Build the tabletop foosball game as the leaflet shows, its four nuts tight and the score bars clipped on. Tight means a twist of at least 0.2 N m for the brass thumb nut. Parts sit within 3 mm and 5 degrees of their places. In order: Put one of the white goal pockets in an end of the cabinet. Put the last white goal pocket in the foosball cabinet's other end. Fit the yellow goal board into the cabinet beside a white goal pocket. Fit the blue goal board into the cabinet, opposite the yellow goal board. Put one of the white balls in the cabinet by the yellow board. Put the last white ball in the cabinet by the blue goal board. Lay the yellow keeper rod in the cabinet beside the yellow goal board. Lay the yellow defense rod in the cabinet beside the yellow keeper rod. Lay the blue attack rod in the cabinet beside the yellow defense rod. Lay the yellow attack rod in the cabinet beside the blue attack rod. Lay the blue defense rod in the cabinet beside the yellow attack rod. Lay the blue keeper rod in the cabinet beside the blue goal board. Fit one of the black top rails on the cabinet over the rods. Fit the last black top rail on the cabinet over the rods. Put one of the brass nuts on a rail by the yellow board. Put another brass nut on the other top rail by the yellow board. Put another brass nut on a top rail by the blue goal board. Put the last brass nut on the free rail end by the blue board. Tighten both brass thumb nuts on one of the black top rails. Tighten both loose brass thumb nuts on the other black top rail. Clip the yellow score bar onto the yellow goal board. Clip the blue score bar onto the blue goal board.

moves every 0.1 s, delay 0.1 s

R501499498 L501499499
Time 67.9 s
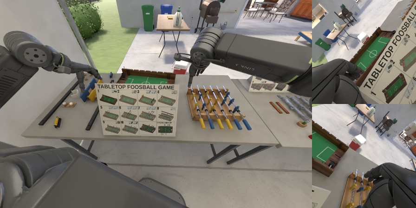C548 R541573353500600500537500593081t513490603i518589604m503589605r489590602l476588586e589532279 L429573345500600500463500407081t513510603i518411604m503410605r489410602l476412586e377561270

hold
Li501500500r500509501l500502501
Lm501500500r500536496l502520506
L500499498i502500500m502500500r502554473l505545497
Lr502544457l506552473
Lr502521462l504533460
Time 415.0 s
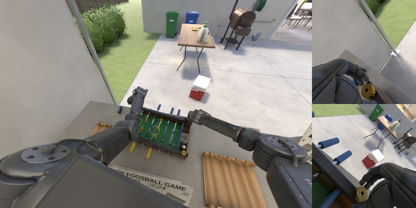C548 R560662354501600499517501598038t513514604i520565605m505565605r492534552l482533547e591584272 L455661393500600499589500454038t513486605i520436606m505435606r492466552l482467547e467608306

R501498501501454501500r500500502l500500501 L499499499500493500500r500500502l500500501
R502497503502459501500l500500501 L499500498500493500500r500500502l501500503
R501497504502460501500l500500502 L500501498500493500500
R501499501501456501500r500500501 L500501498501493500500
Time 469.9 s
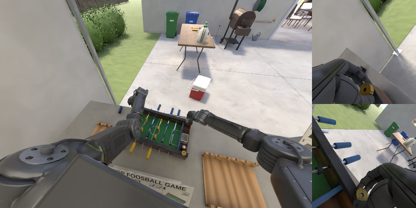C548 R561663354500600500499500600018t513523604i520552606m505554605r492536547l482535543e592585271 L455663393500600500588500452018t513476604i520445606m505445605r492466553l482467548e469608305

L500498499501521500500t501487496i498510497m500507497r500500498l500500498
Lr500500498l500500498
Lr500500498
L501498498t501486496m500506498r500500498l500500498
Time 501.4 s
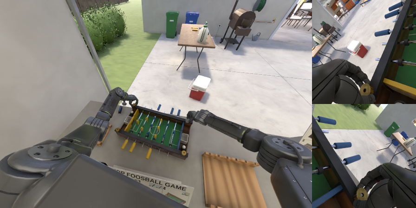C548 R561663355500600500499500600018t513523604i520552606m505554605r492536547l482535543e592585271 L455663392501600500422501438018t514476604i520446605m506445605r492466552l483467547e432606306

hold
Lt499489497i499504499m500505498r500500498
L501497499500498500500t500496499i500501499m500502499r501500500
L501497499500494500500t500501500i500499500m500499500r501500501l501500501
L501497499500487500500t500501500
L501497499500479501500t500501500i500498500m500498500l500500501
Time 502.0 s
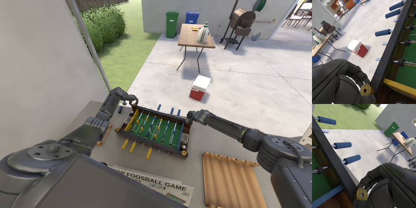C548 R561663354500600499499501600018t513523604i520552606m505554605r492536547l482535543e592585271 L455663392501600500423500436020t514477604i520446604m506444605r493467550l483467545e432606306

L502497498500462501500t500502500i500497500m500497500e505521478
L502498498500446500500t500505500i500494500m500494500r499500501l500500501
L502498498501434500500t499507500i500492501m500493501r499500502
L501498499501429500500l500500501
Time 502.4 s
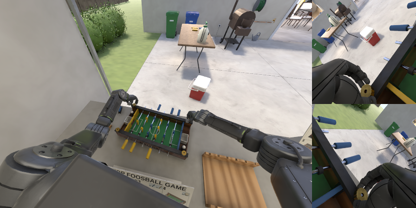C548 R561663354500600499499501600018t513523604i520552606m505554605r492536547l482535543e592585271 L456662392500600499450499414026t514480604i520442605m506441605r493467551l483467546e433612300

L500498499501427501500m500497500r500500502l500500501
L500498499501426501500t499502500i500498500r500500502l500500501e552503506
L501499498501426502500t499501500l500500501
L501499498501426502500l500500502
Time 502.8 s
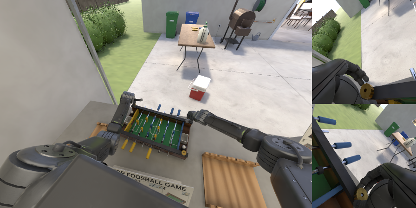C548 R561663355500600500499500600018t513523604i520552606m505554605r492536547l482535543e592585272 L455662393502600498527498404037t513486604i520436605m506436605r492467554l482467548e446618296

L501499499501428502500r500499501
L500499499500432503500
L501499498500449503500r500500501
L502498497
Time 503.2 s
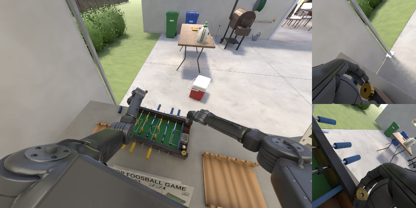C548 R560663355500600500499500600018t513523604i520552606m505554605r492536547l482535543e592584271 L455663393502600500588498453038t513486604i520435605m506435605r492466555l482467550e461609306

hold
L501497497
L500498497499499500500
hold
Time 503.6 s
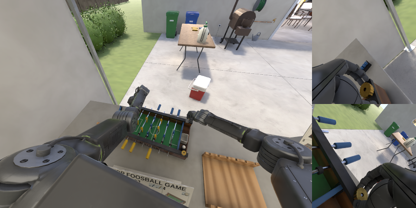C548 R560663354500600500499500600018t513523604i520552606m505554605r492536547l482535543e592584271 L455663393500600500597500477038t513486604i520435605m506435605r492466556l482467550e465601313

hold
hold
L500498499500501500500t500495500i500505500m500504500
L500498499501503500500m500505500
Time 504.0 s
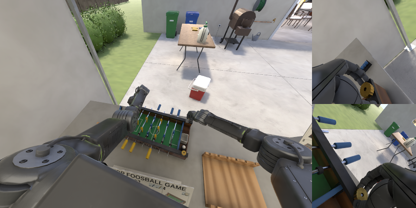C548 R560663354500600500499500600018t513523604i520552606m505554605r492536547l482535543e592584271 L455663392500600500597500478038t513486604i520435605m506435605r492466556l482467550e465601313

L500498499501504500500t500495500i500505500
L500498497500505500500t500496500i499505500m500505500
L500498497500505500500t500496500i500505500m500505500
L500498497500505500500t500496500i500505500m500505500
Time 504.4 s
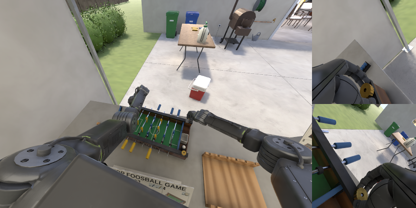C548 R560663354500600500499500600018t513523604i520552606m505554605r492536547l482535543e592584271 L455662393500600500596500473026t513480605i520442605m506442605r492466556l482467550e465602312

L500498498500506500500t500496500i500506500m500505500
L500499497500510500500t500495500i500501500m499500500
L500499498500525500500t500497499i499503499m500502499e495522479
L500500498500541500500t500492497i499505498m500504498r500500498l500500499
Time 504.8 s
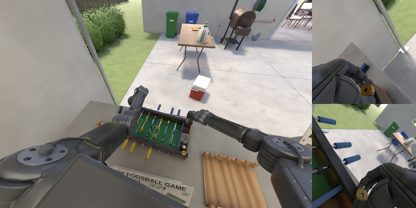C548 R561663354500600499499501600018t513523604i520552606m505554605r492536547l482535543e592584271 L455662392500600500594500465021t513477605i520444606m505444606r492466556l482467550e464605310

L500500498501554500500t501487496i499509497m500507497l500500498
L500499498501560500500t501486496i499509497m500507497r500500497l501500498e460529467
L500499497501563500500l501500498e448520475
L501499497501563500500r500500498l501500498
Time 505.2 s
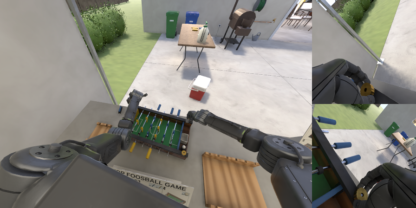C548 R560663355500600500499500600018t513523604i520552606m505554605r492536547l482535543e592584271 L455662393500600499566499425018t513476604i520445605m505445605r492466554l482467548e458615299

L501499498501564500500m499506498r500500498l500500498
L502499498501563499500r500500498l500500498
L501499498500563499500
L501499498500563499500r500500498l500500498
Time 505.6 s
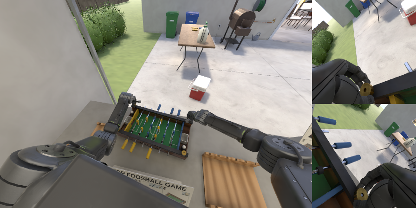C548 R561663355500600500499500600018t513523604i520552606m505554605r492536547l482535543e592585271 L455663392499600500493500400018t512476604i520445605m505445605r492467551l482467546e441617295

L501499498500563499500
L501498498500560498500
Rt501514495i499494498m499491496 L500498498501543498500r499499498l500499499
L501498498501524498500
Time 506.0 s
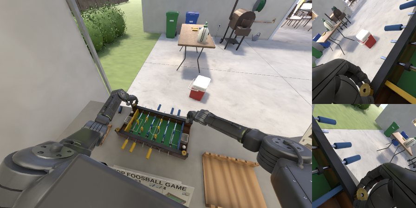C548 R561663355500600500499500600018t513523604i520552606m505554605r492536547l482535543e593585271 L456663392499600499431499428018t511476604i520446605m504445604r492467549l482467544e431609303

L501498498
Rt501512497i499495499m500493497
Rt500510498m501494498
hold
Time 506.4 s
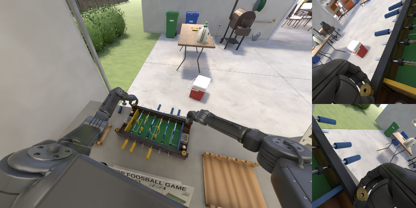C548 R561663354500600499499500600018t513523604i521552606m505554605r492536547l482535543e593585271 L455663392500600500422501438018t512476604i520446605m504446605r491466548l482466543e431606306

Ri499495499 L501498498500498500500t501493498i499504499m500503499
L501498498500496500500t499500500i500501500m500501500
L501497498500491500500t500501500i500499500m500499500
L501497498500484500500t500501500i500498500m500498500
Rt501512497i499494498m499492497 L500497498500471501500t501502500i500498500m500497500
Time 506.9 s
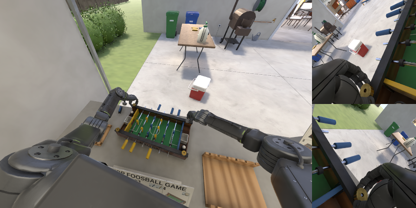C548 R561663354500600499499501600018t512522604i521552606m505554605r492536547l482535543e592584271 L455662392500600500424501435021t511478604i520445605m504445605r491466548l482466543e431606306

Rt501514496i499493498 L500497499500453501500t501502500i500497500m500497500e506522477
L501497499500439500500t501507500i500493500m500493500r500500502l500500502
Rt501514496 L501497499501431500500i500493500m501494500r500501503l500501503
Rt501509497i498496498m500493497 L501497500502428500500m501495500r500501503
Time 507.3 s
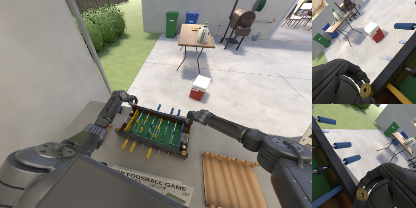C548 R561663354500600499499501600018t512523604i521552606m504554605r492536547l482535543e592585271 L455662392500600498458498409028t512481604i520441605m504441605r491466548l482466544e431612299

Rt501510497i498495498 L500498500502426501500r500500505l500501504
Rt501512497i498494498m500492497 L500498499501426501500r500499503
Rt501513496i499493498 L501498499501426502500r500499503l501500503
Rt501514496 L501499499500427502500r500500502
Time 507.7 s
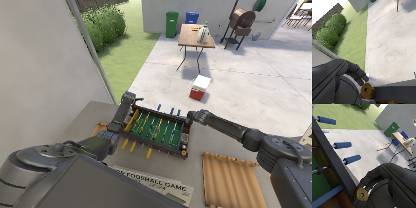C548 R561663355500600499499501600018t513523604i520553605m504554605r492536547l482535543e592585271 L455662392502600499537498407037t512486604i520436605m505436605r491466553l482467548e446617296

L501500499500429503500
Rt500509498i499495499m500494498l500501500 L501499499500439503500l500500501
Rt500511497m500493497 L502498498500460503500
Rt501512497i498493498m500492497 L502497497500480502500
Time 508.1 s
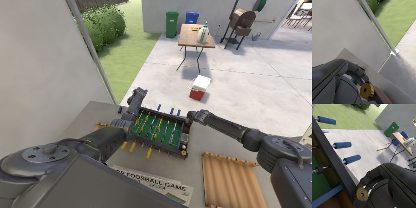C548 R560663355500600500499500600018t513523604i521552605m504554605r492536547l482535543e592585271 L455663393502600500588498453038t512486604i520436605m505436605r492466555l482467550e462607309

Rt501514496
hold
hold
L500497498500501500500t500498500i500501500m500501500
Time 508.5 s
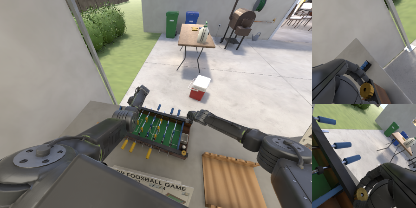C548 R560663354500600500499500600018t513523604i521552606m504554605r492536547l482536543e592585271 L455663393500600500597500478038t512486604i520436605m505436605r491466555l482467550e465601313

L500497498500503500500t500495500i500505500m500504500
L499497498500504500500
L499499498500505500500t500496500i500505500m500504500
L499499498500504500500t500496500i500505500m500504500e503502497
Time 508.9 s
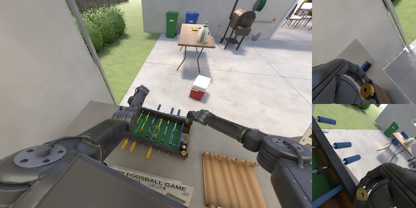C548 R560663354500600500499500600018t513523604i521552606m504554605r492536547l482536543e592585271 L455662393500600500597500475031t512483604i520440605m505439605r491466555l482467550e464602313

L500499498500505500500t500496500i500505500m500504500
L501498498500506500500t500496500i500505500m500504500
L501498498500510500500t500496500i500505500m500504500
L501498498500525500500t500496500i499500500m500504500
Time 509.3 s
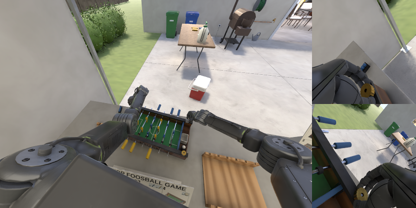C548 R560663354500600500499500600018t513523604i521552606m504554605r492536547l482536543e592585271 L455662393500600500595500470022t513479604i521445605m505443605r491466555l482467550e465604311

L501498498500542500500t500497499i499502499m500501499
Rt500512497m501493497 L501499498500555500500t501492497i499505498m500503498r500500498l500500498
Rt500513496m501492497 L500498498501561500500t500487496i499508498m500506498l501500498e462530467
Rt500514496i498492498m500492497 L500498498501562500500t500487496i499508498m500506498r500500497
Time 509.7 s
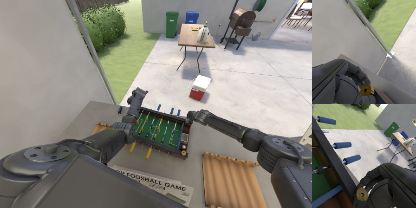C548 R560663354500600499499500600018t513523604i521552606m505554605r492536547l482536543e592585271 L455662393500600499578499437019t514477604i520446605m505444605r491466555l482467550e461613302

L500498498501563500500t499487497m500506498l501499498e447511483
L500498498501563499500r500500498l501500498
L499498498501564499500r500500498l500500498
L499498498501563499500t499487496r500500498l500500498
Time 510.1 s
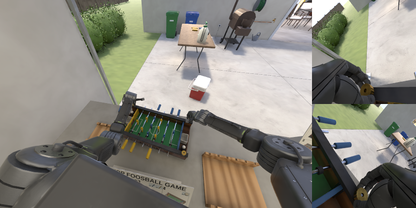C548 R560663354500600500499500600018t512523604i520552606m505554605r492536547l482536543e592585271 L455662393499600499519499402018t513476604i520447605m505445605r492466552l483467547e446618296

L499498498501563499500
L499498499500563499500r500500498l500500498
L499498499500560498500
L499497500501543498500
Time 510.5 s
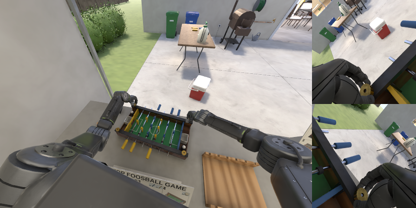C548 R561663355500600500499500600018t512523604i520552606m505554605r492536547l482536543e592585272 L456663392498600499450499413017t512476604i520447605m505445605r492466550l482467545e433612300

L499497500501524498500r500499498l500499499
hold
hold
hold
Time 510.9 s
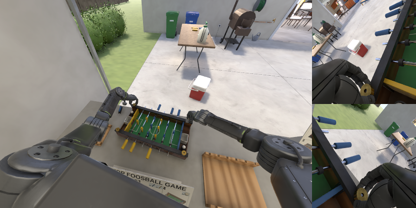C548 R561663355500600500499500600018t512523604i520552606m505554605r492536547l482536543e592585271 L455662393500600500422500438018t513476604i520447605m505445605r492466548l482466544e432606307

hold
L500497499500497500500t499493498i499503499m500503499
L500497500500494500500t499500500i500501500m500501500
L500496500500487500500t500501500i500499500m500499500
L500496500500479500500t500501500i500498500m500498500
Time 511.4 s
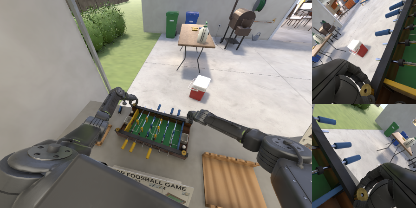C548 R561663355500600500499500600018t512523604i520552606m505554605r492536547l482536543e592585271 L455662392500600500423500436019t513477604i520447605m505445605r492466548l482466543e432606306

L500497499500462500500t500501500i500498500m500497500e503520478
L501497498500446500500t500502500i500497500m500497500
L501498498500434500500t500508500i500490500m500493500r500500503l500501502
L501498498501428500500t500507500r500501503l500501504
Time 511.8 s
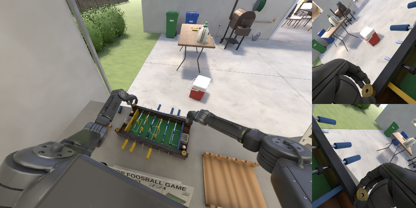C548 R561663354500600499499501600018t512523604i520552606m505554605r492536547l482536543e592585271 L455662393500600499450499414024t513479605i520444605m505442605r492466548l482466543e432611300

L501498499501426501500t499505500m500495500
L501498500502426501500i499498500r500500504
L501499499501426502500r500500504l501500501
L502500498501427502500i500501500l501500501
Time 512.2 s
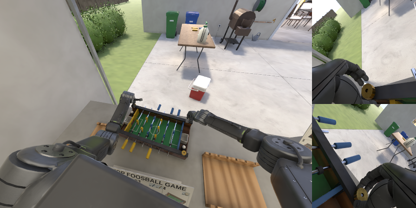C548 R561663355500600500499500600018t512523604i520552606m505554605r492536547l482536543e592585272 L455662393502600499527498404038t513486605i520435605m505436605r492467551l482467547e445617296

L502500498500428502500l500500501
L502500499500432502500r500500501l500500501
L502498498500449503500r500500501l500500502
hold
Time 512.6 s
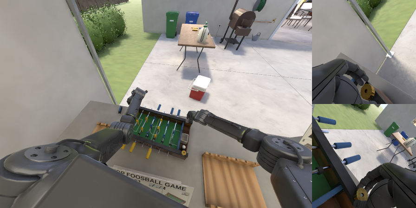C548 R560663355500600500499500600018t512523604i520552606m505554605r492536547l482536543e592585271 L455663393502600500588498453038t512486605i520436605m505435605r492467554l482467548e461609307

L501497497499488502500
hold
hold
L500498497500500500500
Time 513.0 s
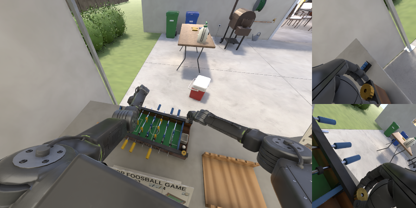C548 R560663354500600500499500600018t512523604i520552606m505554605r492536547l482536543e592585271 L455662393500600500597500477038t512486605i520436605m505435605r492467555l482467550e465600314

hold
hold
hold
hold
